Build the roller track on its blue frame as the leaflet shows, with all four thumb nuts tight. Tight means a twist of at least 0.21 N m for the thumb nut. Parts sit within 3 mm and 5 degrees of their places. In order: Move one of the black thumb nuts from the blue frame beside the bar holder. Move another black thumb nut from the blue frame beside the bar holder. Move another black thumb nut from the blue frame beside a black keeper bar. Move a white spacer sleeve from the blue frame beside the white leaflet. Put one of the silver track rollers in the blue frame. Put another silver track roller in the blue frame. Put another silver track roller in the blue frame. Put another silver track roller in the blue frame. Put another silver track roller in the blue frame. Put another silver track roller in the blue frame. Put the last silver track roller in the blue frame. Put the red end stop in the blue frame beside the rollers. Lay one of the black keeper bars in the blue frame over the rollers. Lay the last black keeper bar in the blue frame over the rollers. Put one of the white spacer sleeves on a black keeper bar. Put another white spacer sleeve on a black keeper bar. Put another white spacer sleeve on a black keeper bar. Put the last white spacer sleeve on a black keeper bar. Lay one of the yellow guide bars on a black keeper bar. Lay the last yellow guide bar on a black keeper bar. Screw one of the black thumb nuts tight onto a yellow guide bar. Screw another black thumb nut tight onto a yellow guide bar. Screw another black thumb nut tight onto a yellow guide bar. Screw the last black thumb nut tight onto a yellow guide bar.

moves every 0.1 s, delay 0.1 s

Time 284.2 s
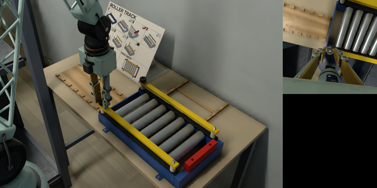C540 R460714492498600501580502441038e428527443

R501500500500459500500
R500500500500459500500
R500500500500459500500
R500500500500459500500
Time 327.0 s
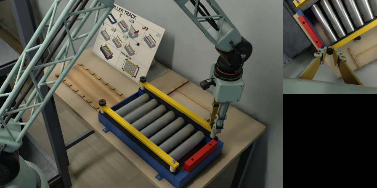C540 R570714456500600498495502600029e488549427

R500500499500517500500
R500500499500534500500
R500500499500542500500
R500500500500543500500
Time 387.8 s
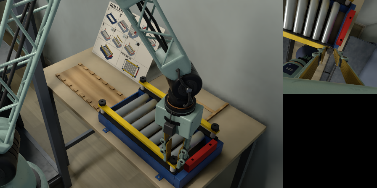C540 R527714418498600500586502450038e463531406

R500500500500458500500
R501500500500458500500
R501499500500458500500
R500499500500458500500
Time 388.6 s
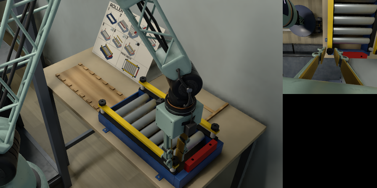C540 R527714418499600498576502565038e463531406

R499500500500459500500
R500500500500459500488
R501499500500467500500
R501500500500480501500
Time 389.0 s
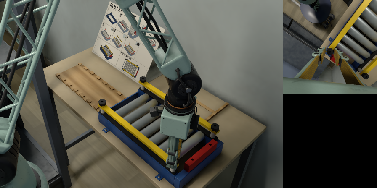C540 R527714417500600498521502598031e463531406

R500500500500492501500
hold
hold
R500500500500501500495
hold
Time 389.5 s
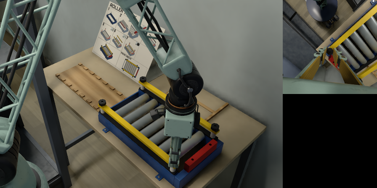C540 R527714417499600498514502599029e464531406

hold
R500500500500517500500
R499500500500534500500
R499500500500542500500
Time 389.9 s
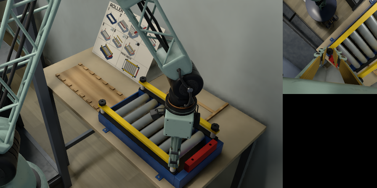C540 R527714417499600498523502597029e464531406

R499501500500542500500
R499501500500542500500
R499501500500542500500
R499501500500542500500
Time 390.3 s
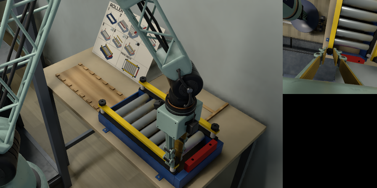C540 R527714418498600499580502560029e463531405

R499501500500542500500
R500501499500542500500
R500501499500542500500
R500501500500542500500
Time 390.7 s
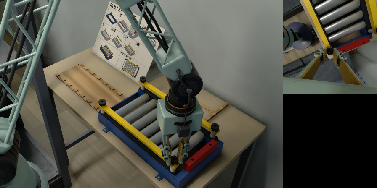C540 R527714418498600500600502503029e463531405

R500501500500542500500
R499501500500542500500
R499501500500542500500
R499501500500541501500
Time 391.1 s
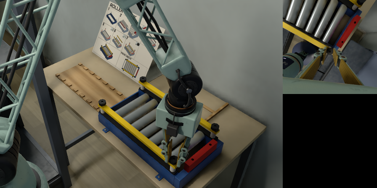C540 R527714418499600501583502445029e463531405

R499501500500542501500
R499501500500542501500
R499501500500542501500
R499501500500542501500
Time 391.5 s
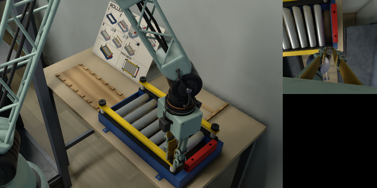C540 R528714418499600502543502410029e463531405

R499500500500542501500
R499500500500542501500
R499500500500542500500
R499500500500542500500
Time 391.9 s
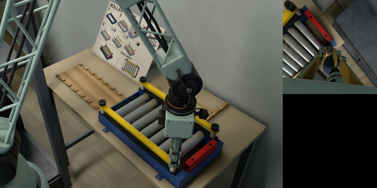C540 R528714418500600502475502403029e463531405

R499500500500542501500
R499500500500542501500
R499501499500542500500
R499501500500542500500
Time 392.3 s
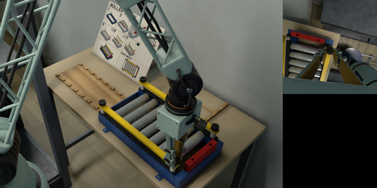C540 R528714418501600501429502430029e464531405

R499501500500542500500
R500501500500542500500
R500501500500542500500
R500501500500542500500
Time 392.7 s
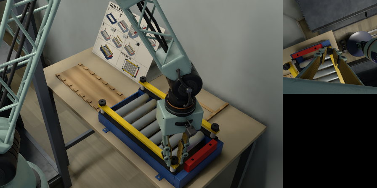C540 R528714417502600500401502483029e464531405

R500501500500542500500
R500501500500542500500
R500501500500542500500
R500501500500542500500
